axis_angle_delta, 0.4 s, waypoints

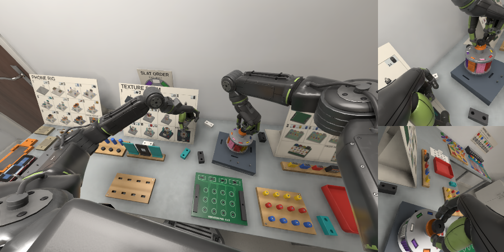R 514 -130 179, -4 0 -100, -41 -91 2, 30, tips 15 23 124, 24 69 125, 6 68 126, -10 43 56, -22 42 51. L 480 103 167, -20 -37 -91, -89 46 1, 30, tips 16 -16 108, 16 -78 108, 6 -43 74, -10 -40 66, -21 -39 60. Base. Camera 100 21 611, 64 16 -75, 25 -97 0

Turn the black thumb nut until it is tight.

right position: 0.0 0.0 0.0; rotation: 0.13 0.15 0.98 0.1; gripper: 4.7; thumb: 0.0 -0.8 0.0; index: 0.0 0.9 0.0; middle: 0.0 1.0 0.0; ring: 0.0 -0.3 0.9; little: 0.1 -0.3 0.8
left position: 0.0 0.0 0.0; gripper: 3.1; thumb: 0.0 0.0 0.0; index: 0.1 0.0 0.0; middle: 0.0 0.0 0.0; ring: 0.0 0.0 -0.1; little: 0.0 0.0 0.0
